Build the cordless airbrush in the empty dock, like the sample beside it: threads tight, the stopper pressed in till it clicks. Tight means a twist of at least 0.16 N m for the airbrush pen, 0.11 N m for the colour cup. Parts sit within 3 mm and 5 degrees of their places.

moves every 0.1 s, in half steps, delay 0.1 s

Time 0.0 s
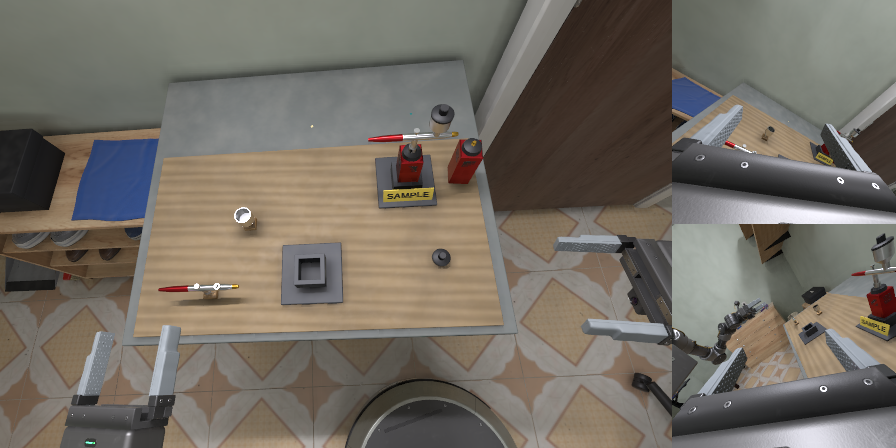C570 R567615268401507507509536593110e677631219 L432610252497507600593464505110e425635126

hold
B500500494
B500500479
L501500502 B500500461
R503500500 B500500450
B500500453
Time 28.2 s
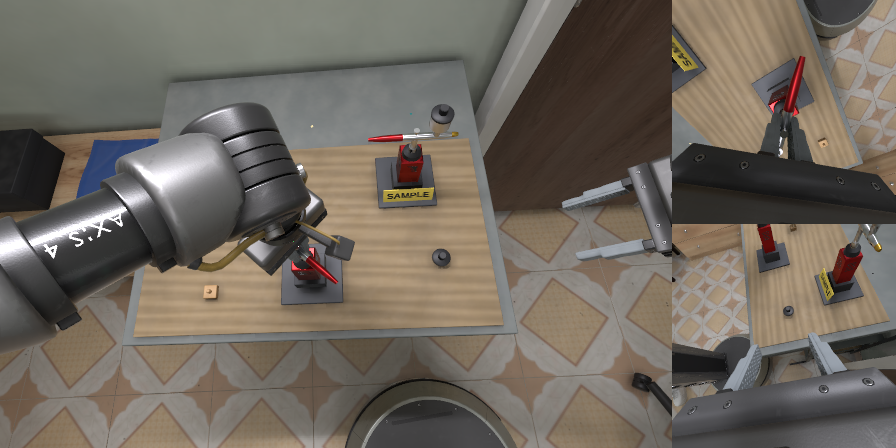C570 R577625288433574497496500600066e674587257 L478631283500600500433500426015e444532239

hold
hold
hold
L500496500500496500500
L500470500500482500500
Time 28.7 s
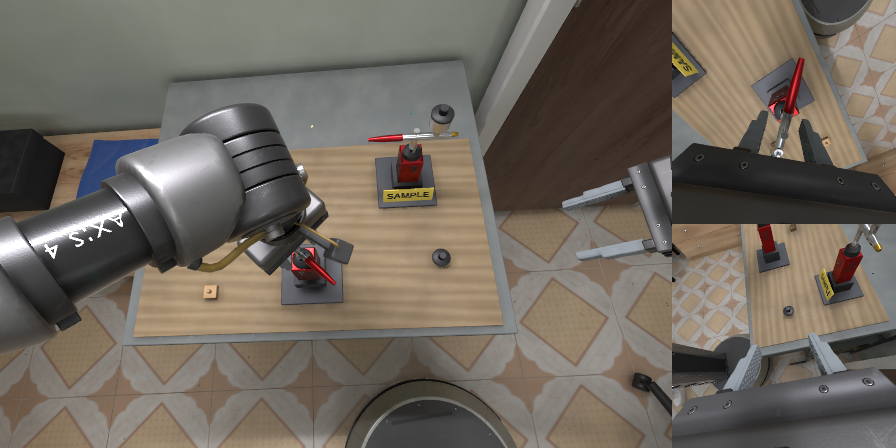C570 R577625288433574497496500600066e674587257 L478631282500600500433500426044e444532239

L500444500500464500500
L500452500500432500500
L500480500500402500500
L498500501498386501500
L498504501498384501500
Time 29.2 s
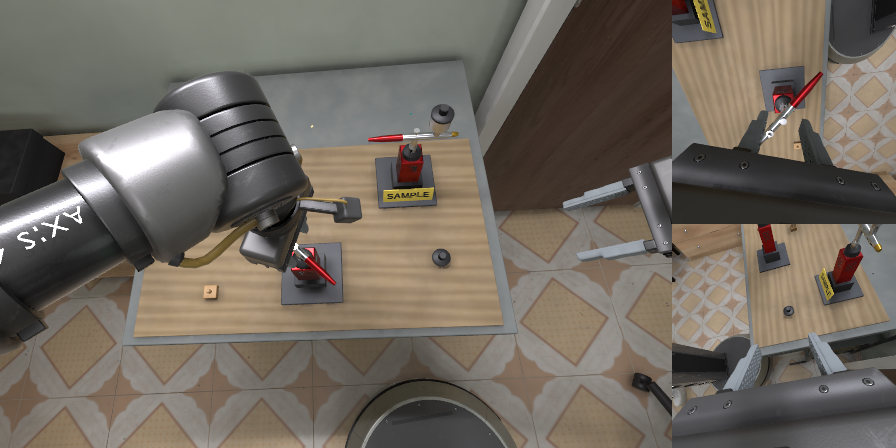C570 R577625288433574497496500600066e674587257 L478623283500600500493500400044e442531237

L500502500500384500500
L500500497500384500500
L499498498501382502500e494514502
L500500500501384502500e503498500
L500500500500382500500
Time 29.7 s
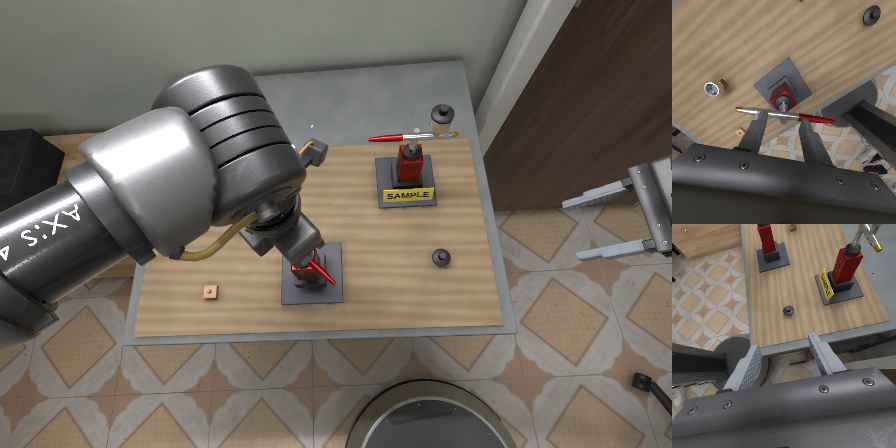C570 R577625288433574497496500600066e674587257 L477624283500600500582500443044e440535238

L502500499500382500500e500500500
L499500498500384500500e504492499
L500498500500384500500
L500500500500382500500e501502502
L500500500500382500500e501500502
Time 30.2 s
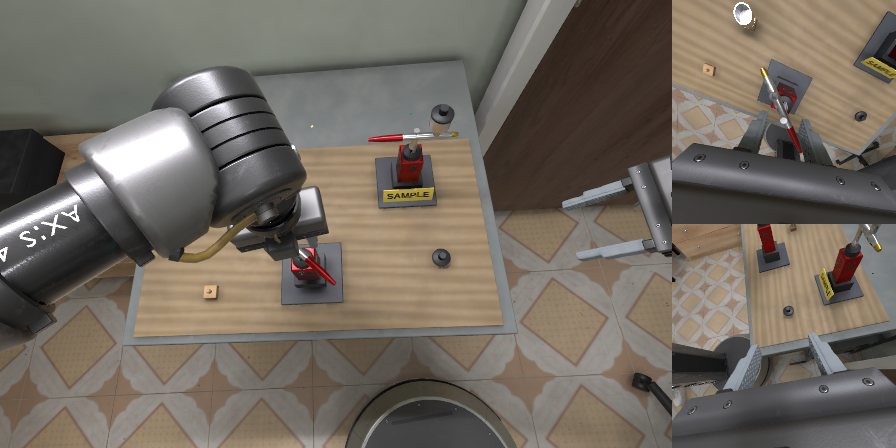C570 R577625288433574497496500600066e674587258 L478623283500600500595500532044e440535237

L500500500498382501500
L500500500498382501500e503498500
L500500500500382500500
L500498500500382500500e499498498
L500500497500384500500e502496499
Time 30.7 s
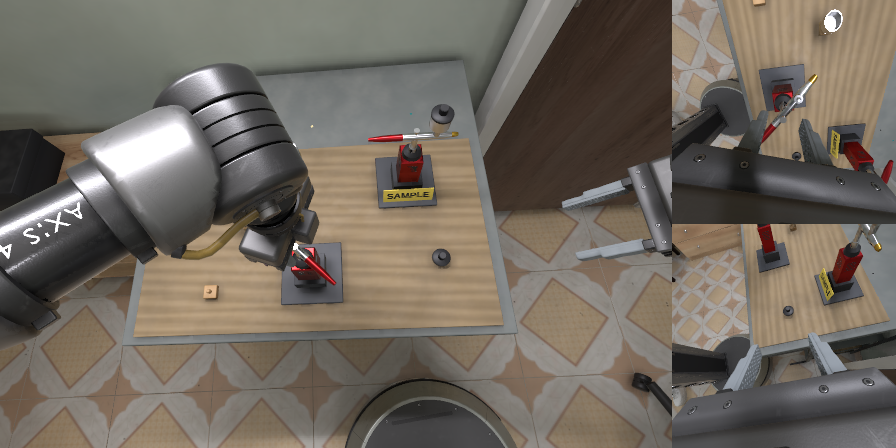C570 R577625288433574497496500600066e674587258 L478624283500600500510500600044e440536238

L500500500500382500500
L499500498500382500500e500500500
L499500498498382501500e503496500
L500498500500384500500e503496500
L500500500500382500500e503496500
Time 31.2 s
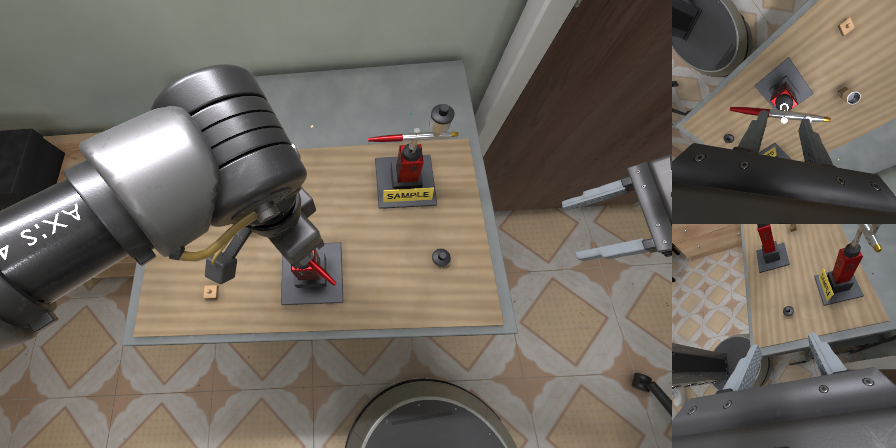C570 R577625288433574497496500600066e674587258 L478624283500600500419500559044e440535238

L500500500500382500500
L500500500500392500500
L500502500500430500500e498506501
L500500500500472500500
hold
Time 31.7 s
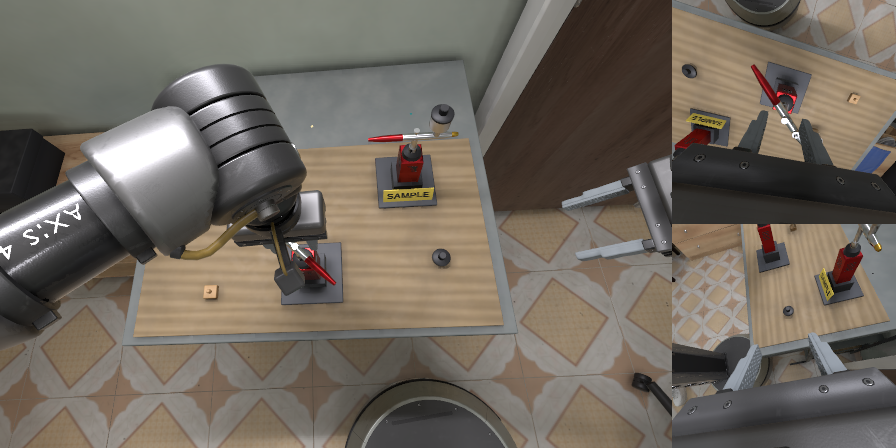C570 R577625288433574497496500600066e674587258 L477624283500600500401500489044e440536238

L502498499500500500500
hold
L500512500500492500500
L500536500500476500500
L500546500500472500500
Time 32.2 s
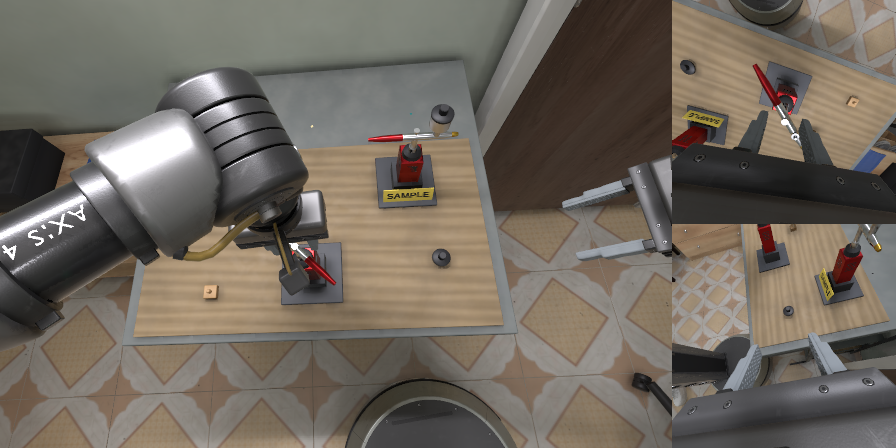C570 R577625288433574497496500600066e674587258 L478625283500600500401500485044e440536238

L499536498500480500500
L500518500
L499506498500498500500
hold
hold
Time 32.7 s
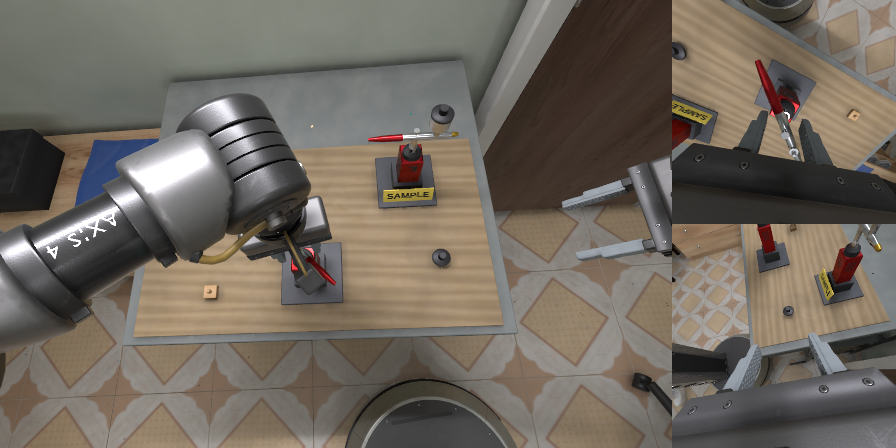C570 R577625288433574497496500600066e674587258 L478632282500600500404500473044e439542240

L500500500500500500460
L500500500500500500460
L500500500500500500460
L500500500500500500468
hold
hold
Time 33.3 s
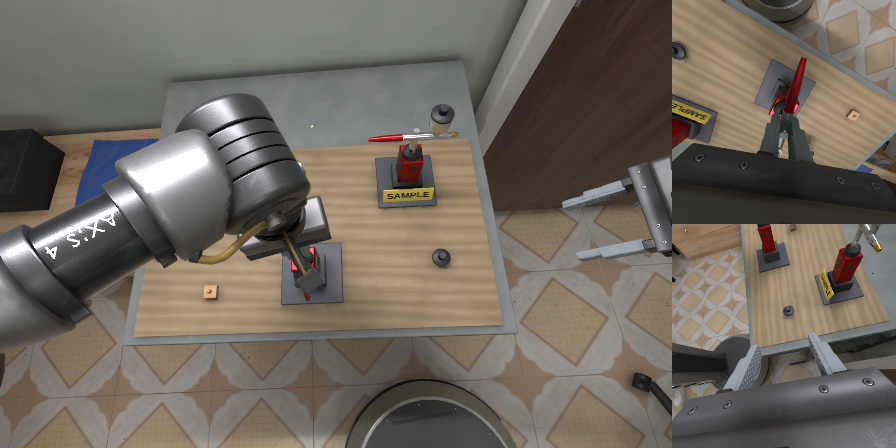C570 R577625288433574497496500600066e674587258 L477632283500600500404500473011e439542240

L500500500500524500500
L500500500500566500500
L502500499500598500500
L502500499500610500500e509480498
L500500500500612500500
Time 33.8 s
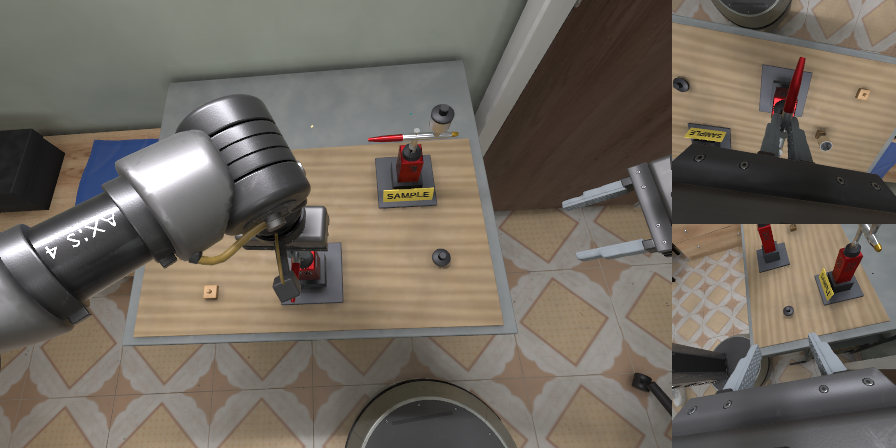C570 R577625288433574497496500600066e674587258 L477632283500600500401500512011e440541239

L500500500499612498500e510478497
L500500500499612498500
L500500500502612499500
L500500500502612499500
L501500502502614499500e503494500
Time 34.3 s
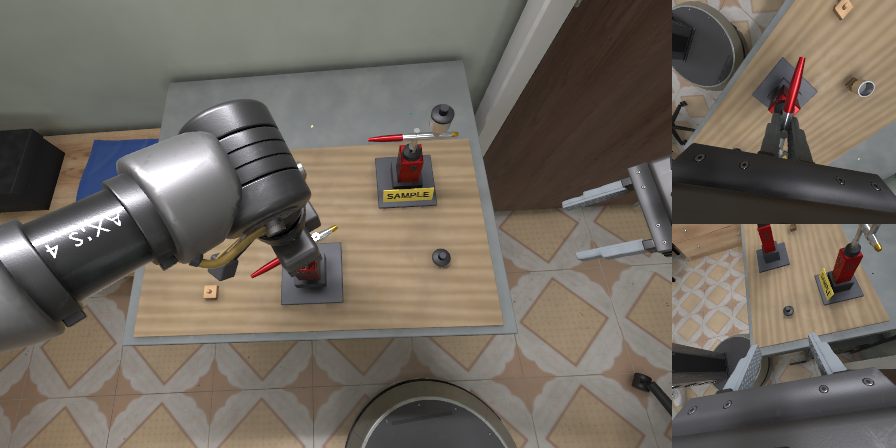C570 R577625288433574497496500600066e674587258 L477632282500600499456501590011e442536239

L503500500500612500500
L503500500500610500500e498504501
L502500499502612499500
L500500500500612497500e494506499
L500500500499612498500
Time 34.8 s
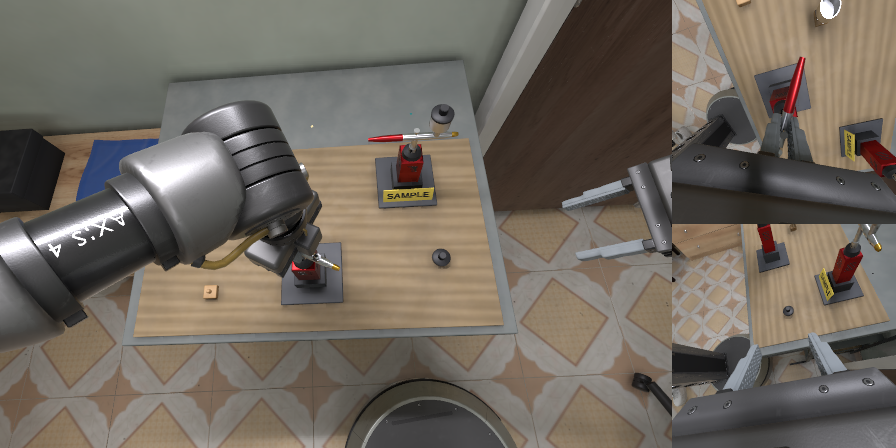C570 R577625288433574497496500600066e674587258 L478632283500600500552500586011e443535239

L500500500500614500500
L502500499500612500500e497502500
L502500499500612500500
L500500500499610498500e494506499
L500500500500612497500
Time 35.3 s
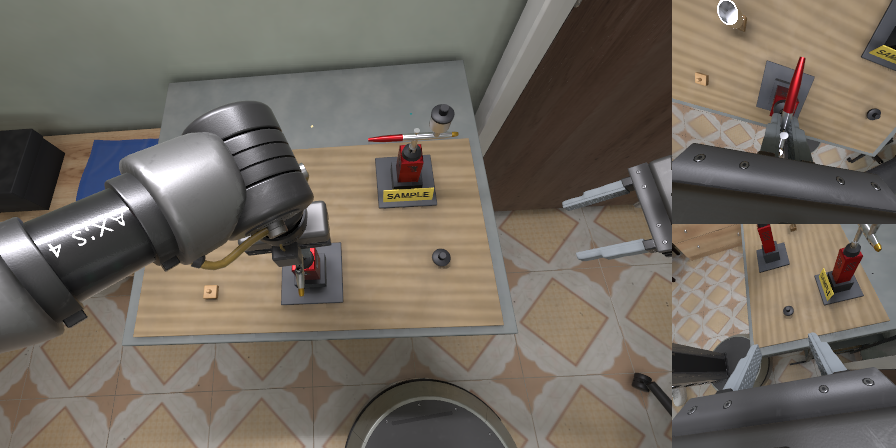C570 R577625288433574497496500600066e674587257 L478632283500600499600500493011e443535239

L500500500502614499500e496502498
L500500500502612499500e497504500
L500500500500612500500
L500500500500612500500e499500498
L500500500502614499500
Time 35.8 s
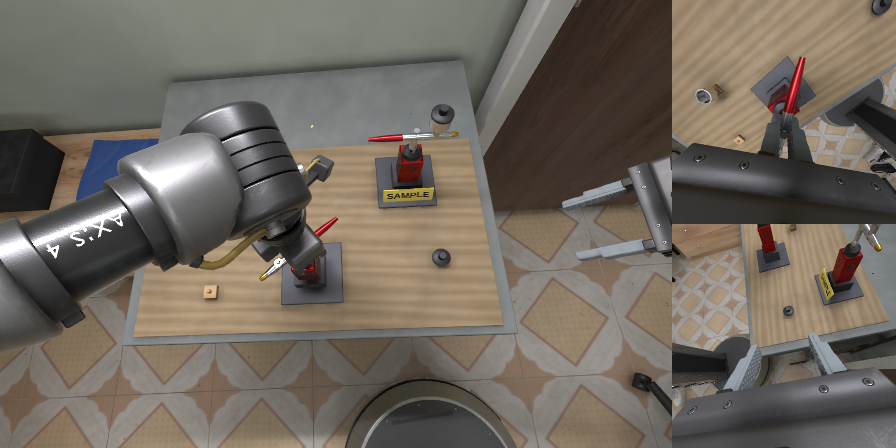C570 R577625288433574497496500600066e674587258 L477632283500600499557500418011e443535239

L500500500500612497500e497502500
L500500500499610498500e494504499
L502500499500612500500
L502500499500596500500
L500500500499568498500
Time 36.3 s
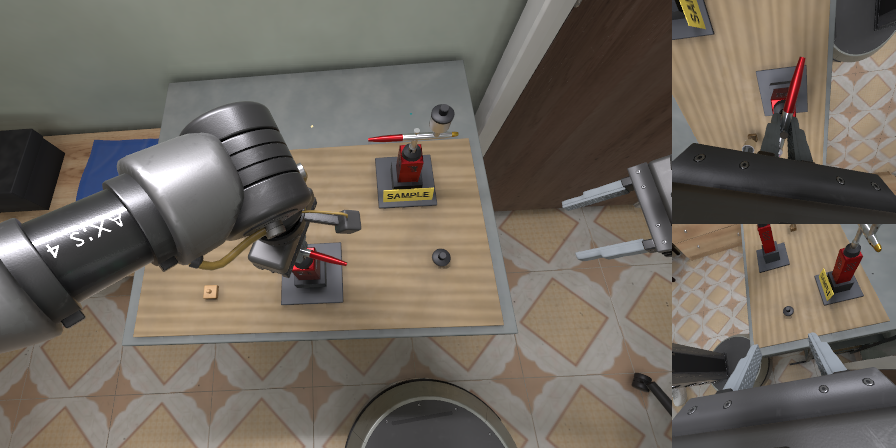C570 R577625288433574497496500600066e674587258 L477632283500600500461500408011e443534239

L500500500499538498533
L500500500499518498500
hold
hold
hold
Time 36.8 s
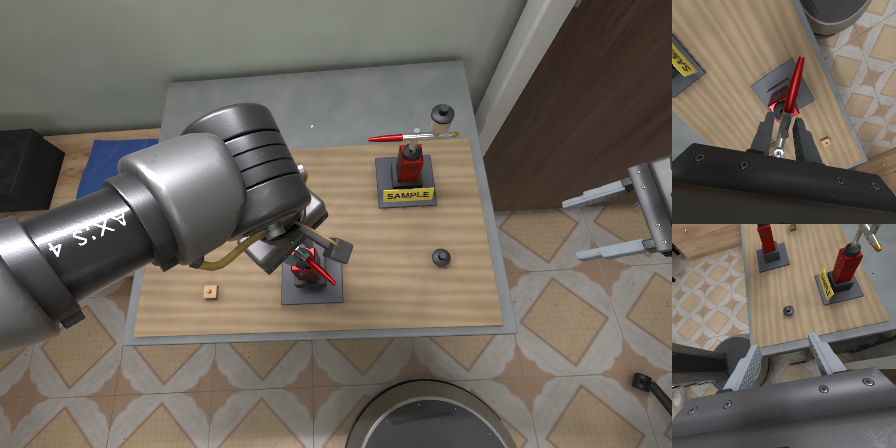C570 R577625288433574497496500600066e674587258 L478632283500600499432499426034e444533239

hold
L500484500500490500500
L500454500501474502500
L502446499501450502500
L500466497500422500500
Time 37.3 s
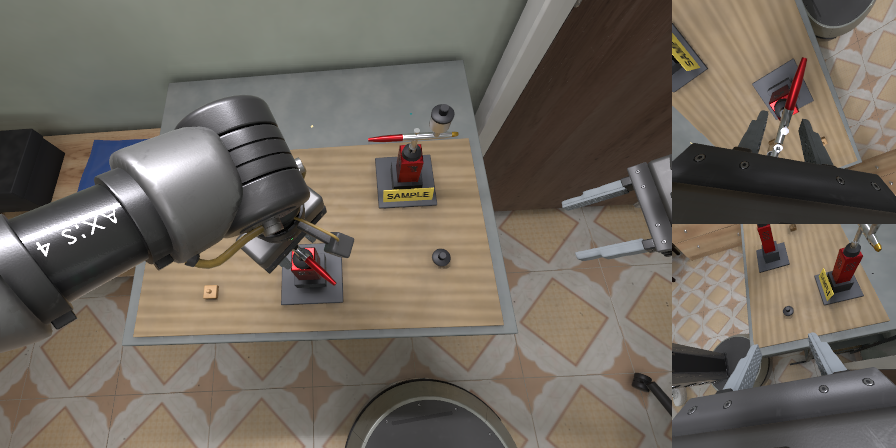C570 R577625288433574497496500600066e674587258 L478628283500600499438499421044e444531238

L499492498500402500500
L498502501500394500500
L500502503500394500500
L500500500500392500500e494514502
L502500499500394500500
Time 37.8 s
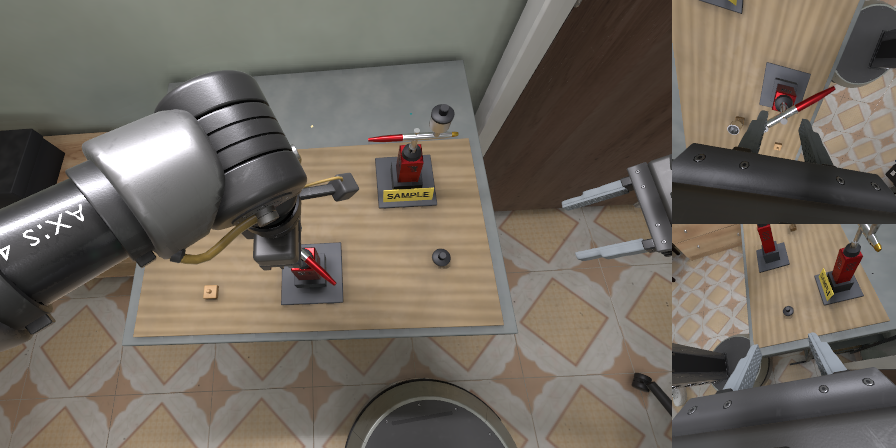C570 R577625288433574497496500600066e674587258 L477624283500600500526499403044e441534237

L502498499500394500500
L500500500498394501500e497508502
L497502500498394501500e503496500
L500500500500394500500
L502498499501394502500e502496499
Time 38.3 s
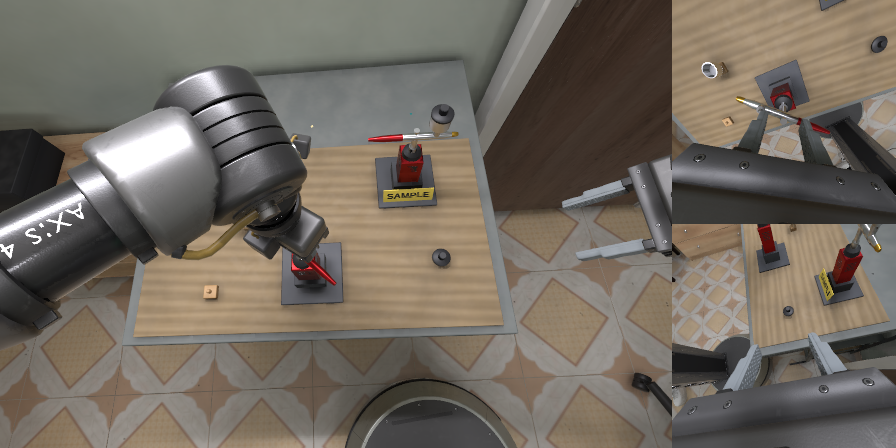C570 R577625288433574497496500600066e674587258 L477624283500600499589499455044e441535238

L502512499500406500500e504498502
L499536498500432500500e502518509
L500546500500460500500
L498536501500478500500
L500518500
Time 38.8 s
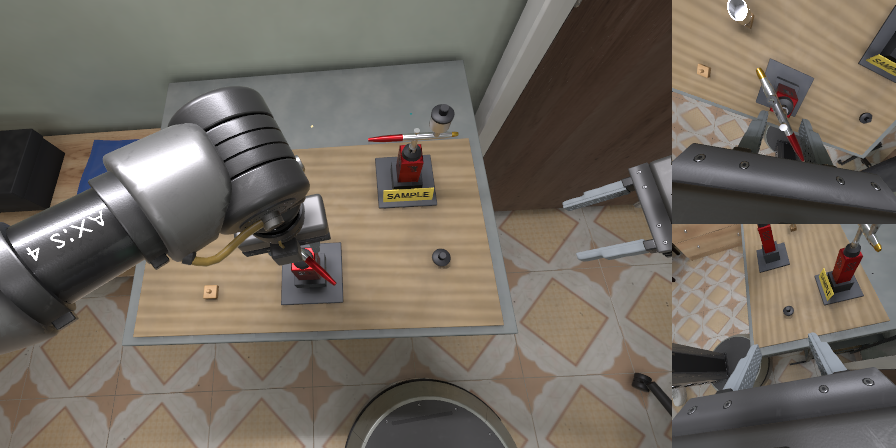C570 R577625288433574497496500600066e674587258 L478630282500600500597500523044e440539239

L500506497500498500500
hold
L500498500
L498500501500500500460
L500500500500500500460
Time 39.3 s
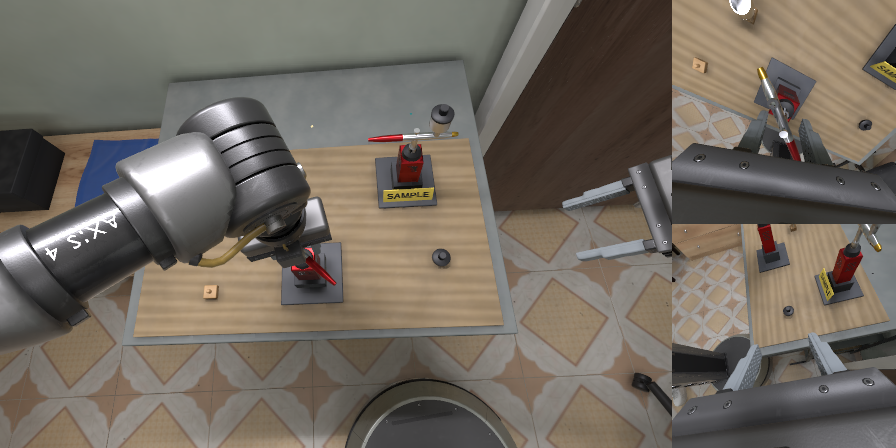C570 R577625288433574497496500600066e674587258 L478632282500600499596500527044e440540239

L500500500500500500460
L500498500500500500470
hold
hold
hold
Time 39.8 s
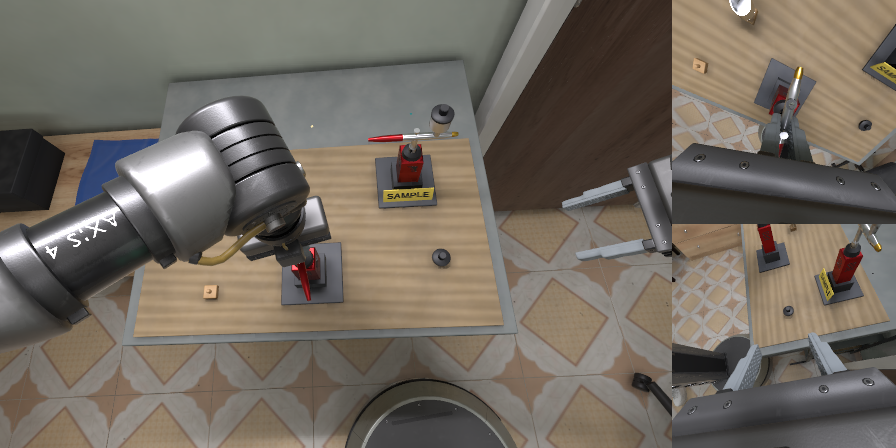C570 R577625288433574497496500600066e674587258 L477632283500600499596500527011e440540239

hold
L502500499500540500505
L502500499500578500500
L502500499500598500500
L500500500500598500500
L500500500502596499500e509480498
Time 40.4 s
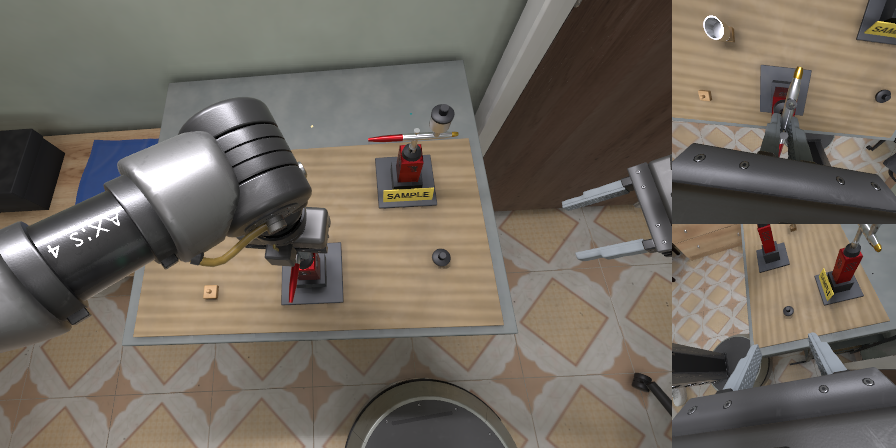C570 R577625288433574497496500600066e674587258 L478632283500600499597500475011e442538239

L500500500502598499500
L500500500502598499500
L500500500500598500500e502498499
L500500500500586500500
L500500500500574500500
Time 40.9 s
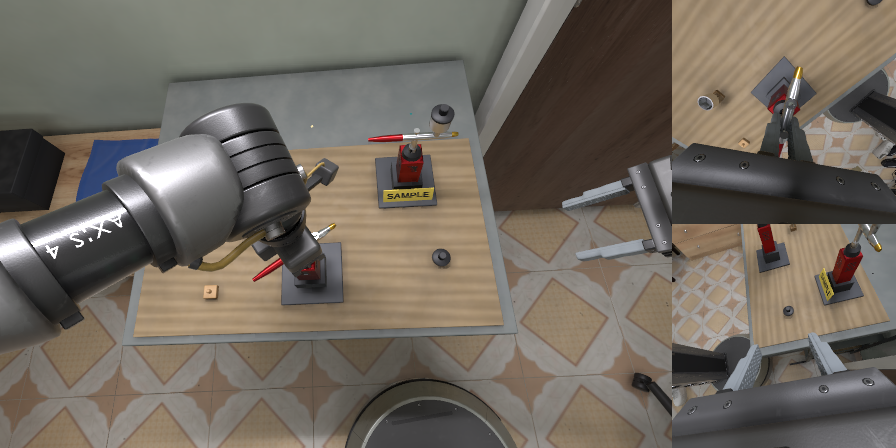C570 R577625288433574497496500600066e674587258 L478632283500600500544500410011e443535239

L500500500500558500500
L500500500500546500500e498504501
L500500500500536500500e491514502
L500500500499528498500
L500500500499516498500
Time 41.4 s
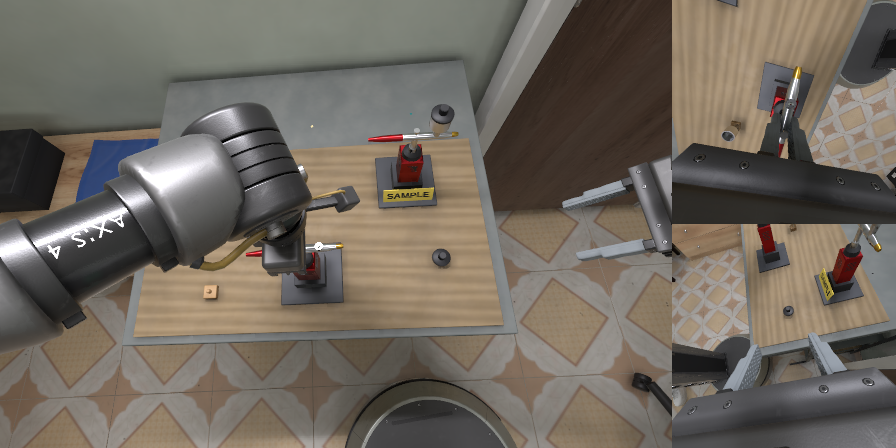C570 R577625288433574497496500600066e674587257 L477632283500600500502500400011e443536239

L500500500500508500505
hold
hold
hold
hold
L500500500500502500520
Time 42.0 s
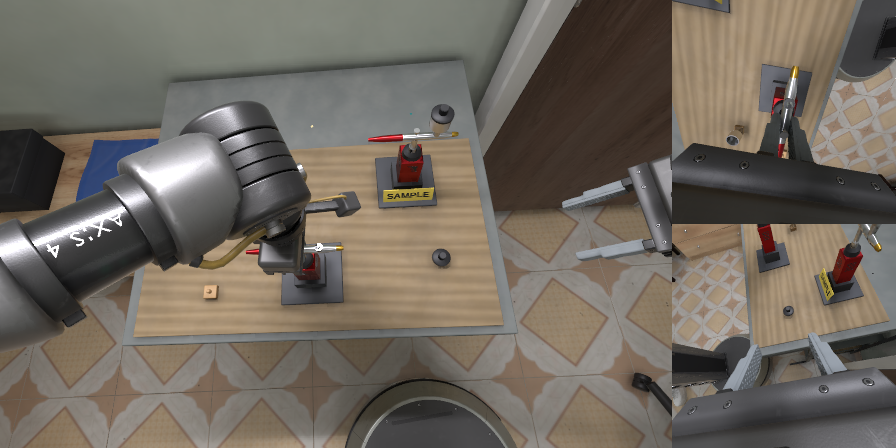C570 R577625288433574497496500600066e674587257 L477632283500600499498499400012e443536239

hold
hold
hold
hold
hold
L502476499
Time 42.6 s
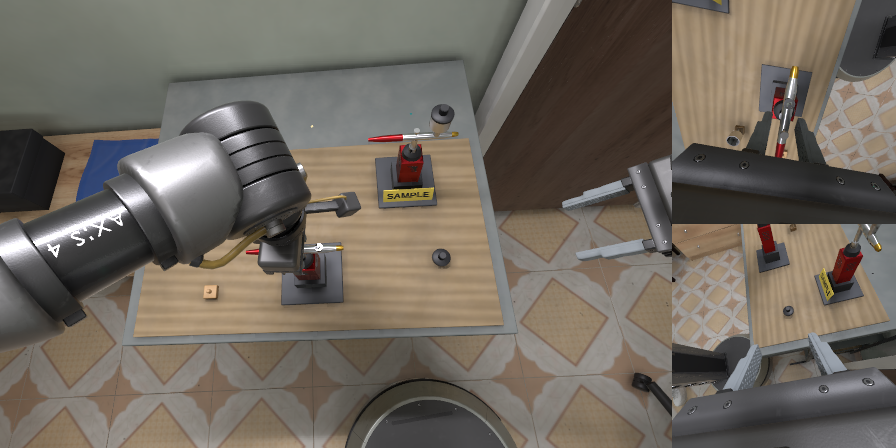C570 R577625288433574497496500600066e674587257 L477632283500600499497499400032e443536239

L500454500500494500524
L497442502500468500500
L489446506500436500500
L483462513500412500500
L473480521500398500500
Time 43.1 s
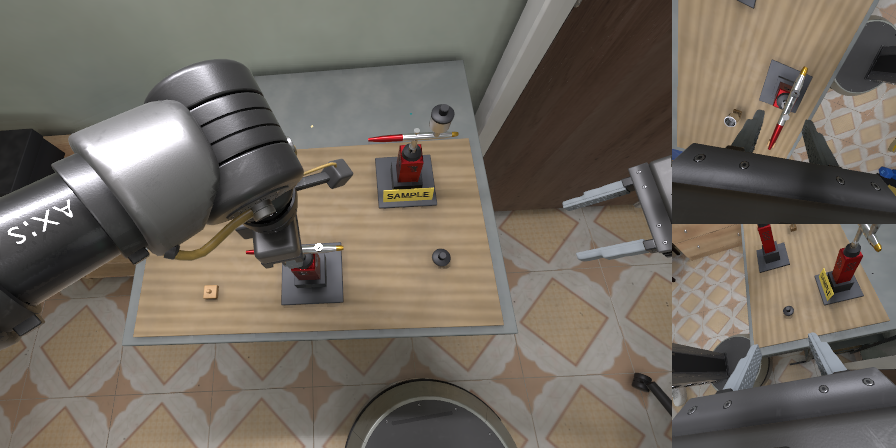C570 R577625288433574497496500600066e674587257 L476621283500600500527500404056e442531237

L467492526500390500500
L464498528500388500500e495514504
L459504529500388500500e504506505
L459508529501390502500e503512508
L459512532501388502500e501524512
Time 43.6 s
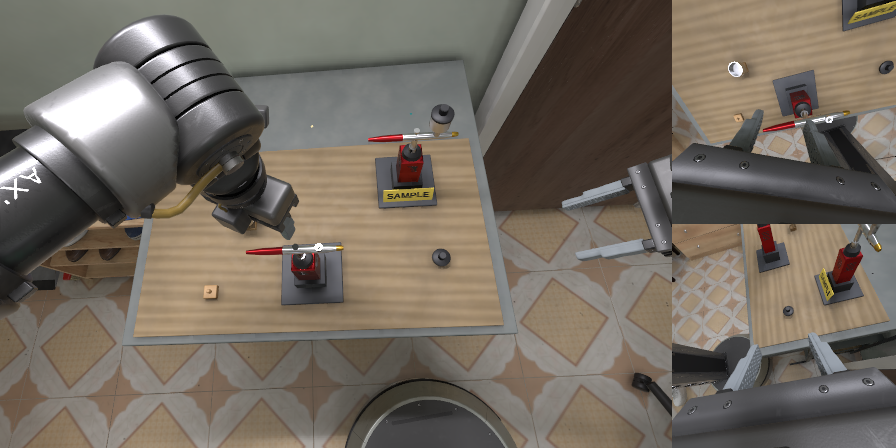C570 R577625288433574497496500600066e674587258 L466620291500600500597500477056e441534237

L457518533500388500500e505522514
L454524533500388500500e505524514
L457524533501390502500
L458528530500390503500e513534520
L458532530498390501500e515536519
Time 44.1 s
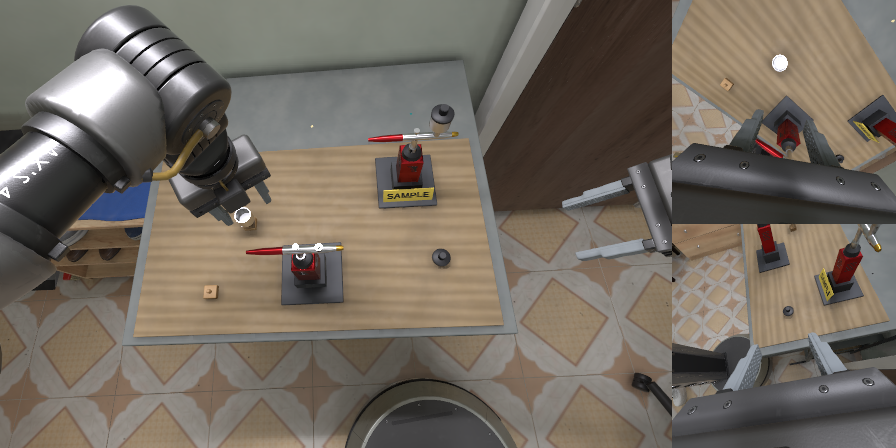C570 R577625288433574497496500600066e674587258 L455626300500600500572500569056e442542241

L460538531500390500500e517540522
L462542529501388502500e514554522
L465548527501390502500e520552522
L467556523500390500500e526558523
L476564518500398500500e523562520
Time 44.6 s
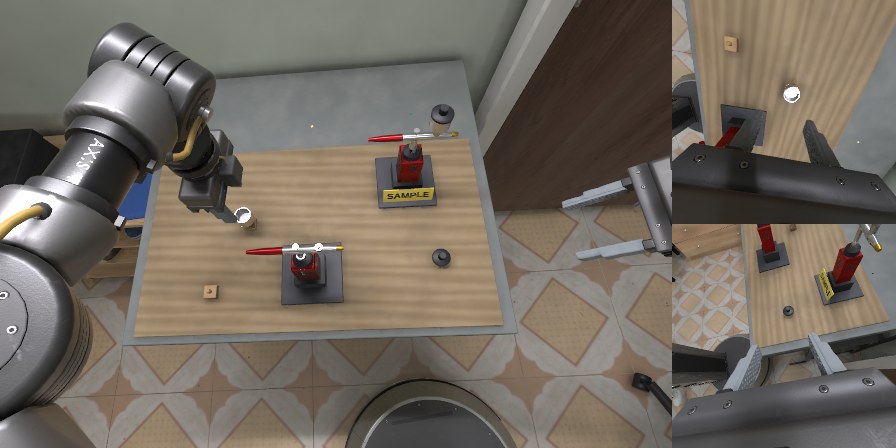C570 R577625288433574497496500600066e674587258 L446637307501600499482501598056e448554247

L484568512501408502500
L492558506501442502500
L497542502
L500522500500498500500
L500508500
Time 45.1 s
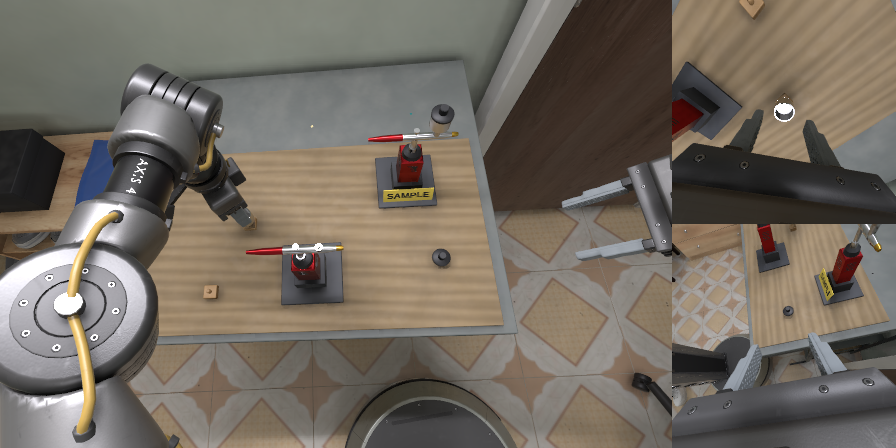C570 R577625288433574497496500600066e674587258 L444650309500600499442501581056e451566249

hold
hold
hold
L499514498
L500530500501500502490
L500542500
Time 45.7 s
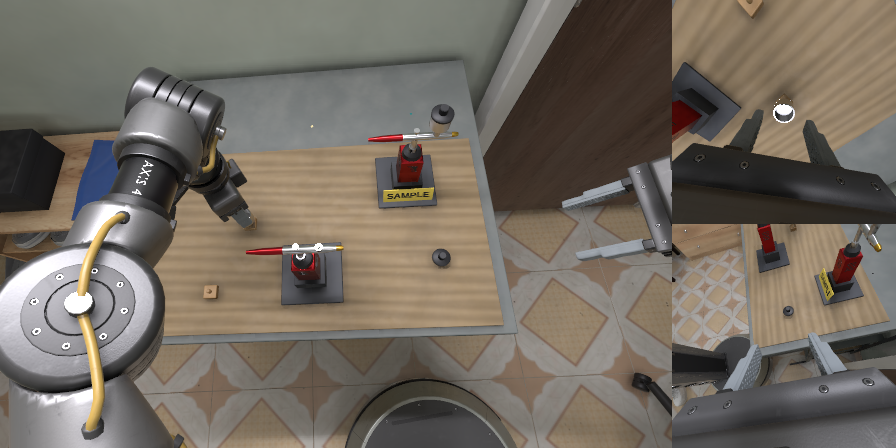C570 R577625288433574497496500600066e674587258 L444652309500600500442501582056e451568250

L500544500
L499538498
L500528500
L500514500
hold
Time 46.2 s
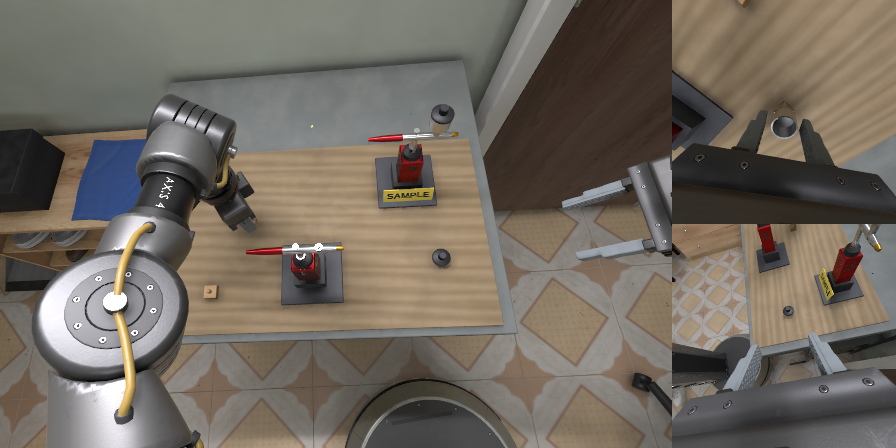C570 R577625288433574497496500600066e674587258 L444661309500600500442500582046e453574250

hold
L500500500500500500460
L500500500500500500460
L500500500500500500460
L500500500500500500467
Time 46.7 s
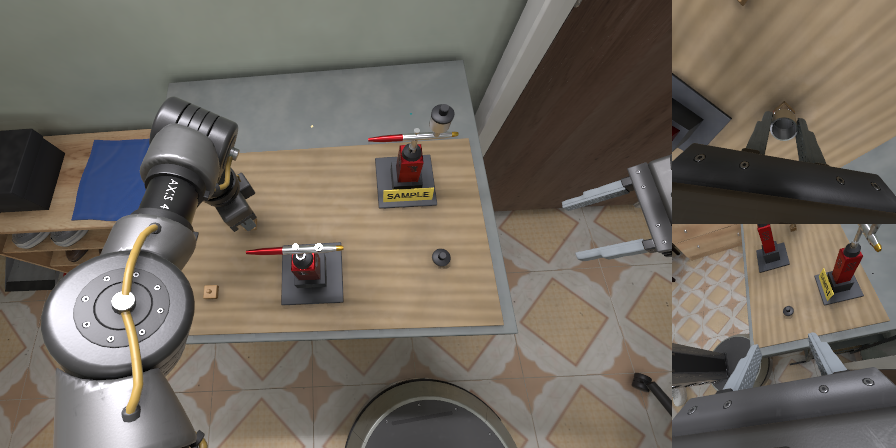C570 R577625288433574497496500600066e674587258 L444661309500600500442500582032e453574250

hold
hold
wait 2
L500478500
L502456499500498500500
L508428494500486500500
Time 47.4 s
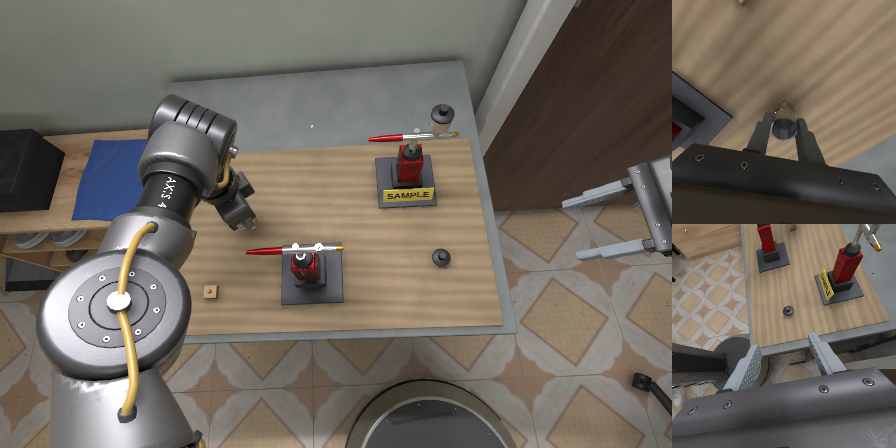C570 R577625288433574497496500600066e674587258 L444657309499600500442500581032e452571250

L522414486500474500500e462430484
L536408477500466500500e462412477
L550410469499462498500e469408473
L559416462499460498500e480412475
L565420460499462498500e490420477
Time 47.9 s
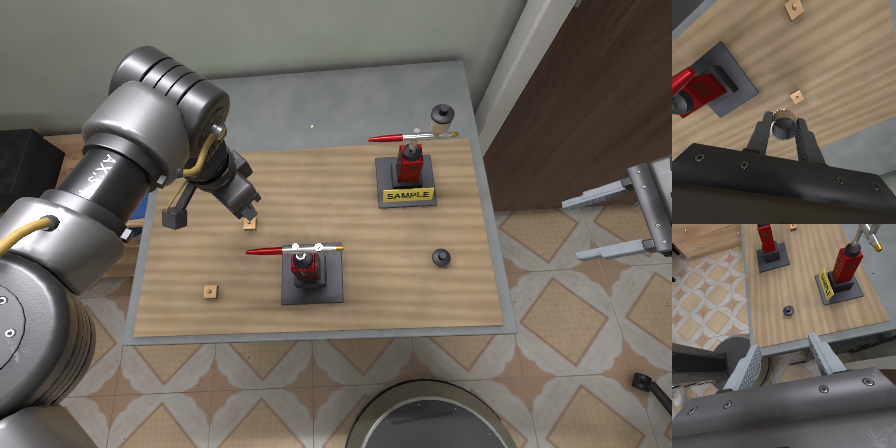C570 R577625288433574497496500600066e674587258 L454635303499600501421499561032e443550244

L569424459499460498500e498422478
L571428458499460498500e507426479
L576432454497458500500e514432482
L577438453497456500500e515442483
L580446453499452498500e520446487
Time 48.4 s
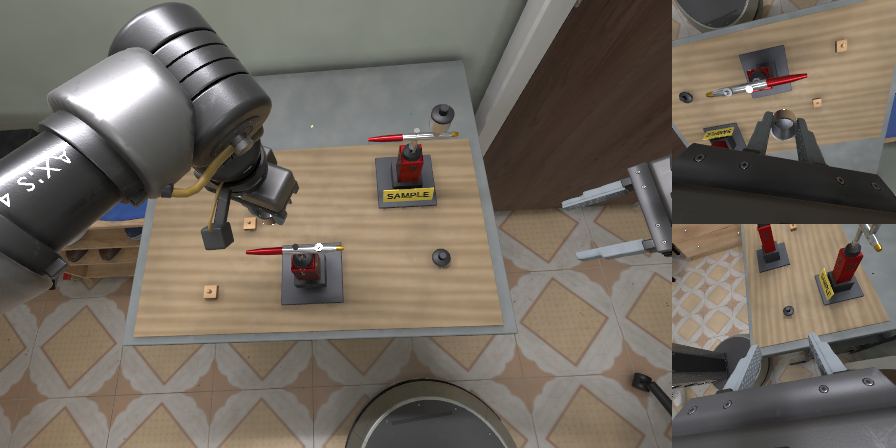C570 R577625288433574497496500600066e674587258 L472617292499600500404499529032e444532239

L576460454499452498500e520460490
L563484461499454498500
L546508472497460500500
L526526485497474500500
L509530495499486498500
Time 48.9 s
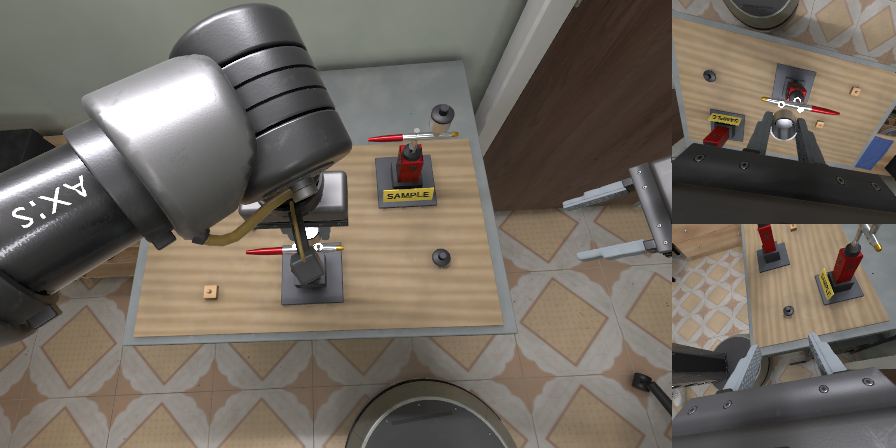C570 R577625288433574497496500600066e674587258 L486615283499600499400499494032e447529239

L502522499
hold
hold
hold
hold
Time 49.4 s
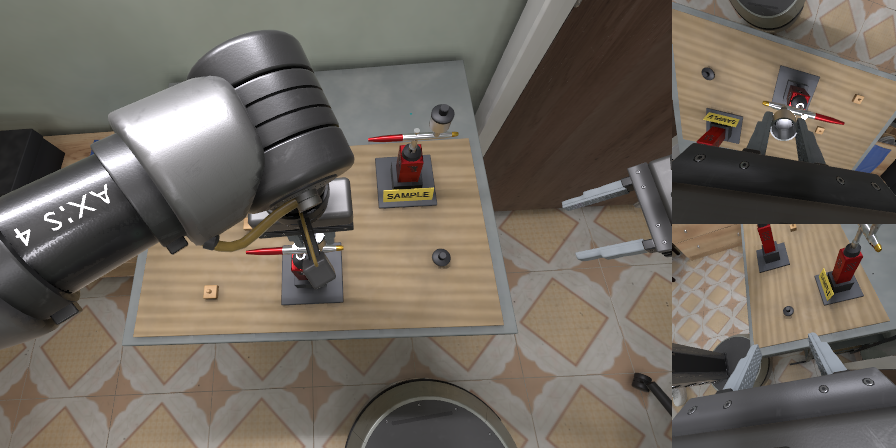C570 R577625288433574497496500600066e674587258 L486617283500600499400500491032e447531239

L500506500
L502510499500502500500
L502514499
L502512499
L500508500
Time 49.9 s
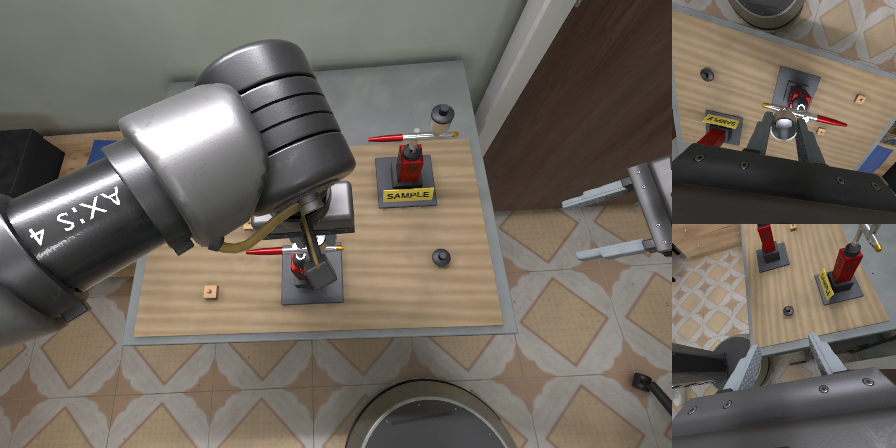C570 R577625288433574497496500600066e674587258 L486620283500600499400500492032e447533240

hold
hold
L500502500500514500500
L500502500501536502500
L500502500502568499500e505486496
L500502500500596500500
